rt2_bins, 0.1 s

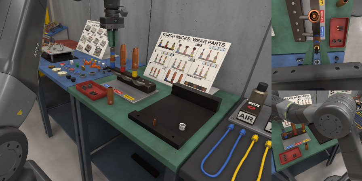R 653 237 225, 0 0 -100, -100 10 0, 15. Base. Camera 56 -346 390, 73 52 -45, 60 -80 5

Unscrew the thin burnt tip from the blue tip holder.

0 128 128 128 127 127 82 220 128 128 128
